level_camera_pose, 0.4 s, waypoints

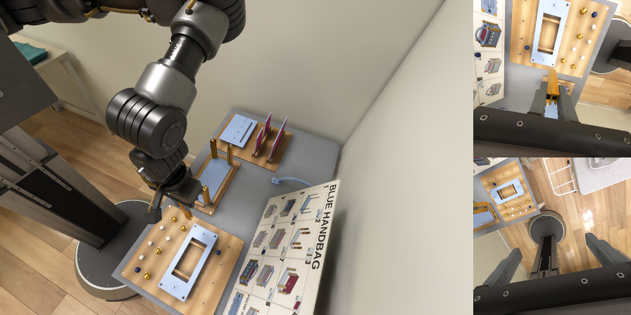R -399 218 3, 0 100 0, -53 0 -85, 110. L -122 509 215, 1 100 -1, -90 2 43, 18. Camera 735, 2 82 57, 100 -2 0
R400555251500600500447500415110 L469627304501600499410502543018

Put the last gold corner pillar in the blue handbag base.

L462620335500600500409500543000
